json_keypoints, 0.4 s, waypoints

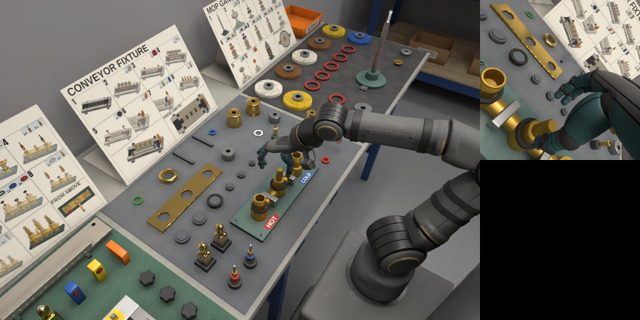R 378 -10 107, 0 0 -100, 100 10 0, 56, tips 13 5 105, 20 73 105, 6 74 106. Base. Camera 85 541 779, 41 -56 -72, -81 -59 -1
{"arm": {"points": [377.3, -9.8, 227.4, 340.3, -13.3, 107.2, 415.4, -6.1, 107.6], "thumb": [12.6, 5.4, 104.6], "index": [20.4, 73.1, 105.4], "middle": [5.7, 73.8, 105.6]}, "base": [0.0, 0.0, 0.000]}

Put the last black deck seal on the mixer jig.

{"arm": {"points": [426.7, 43.3, 233.2, 389.6, 37.0, 113.0, 464.8, 49.1, 113.3], "index": [20.3, 72.6, 105.4], "middle": [5.7, 74.0, 105.6]}}
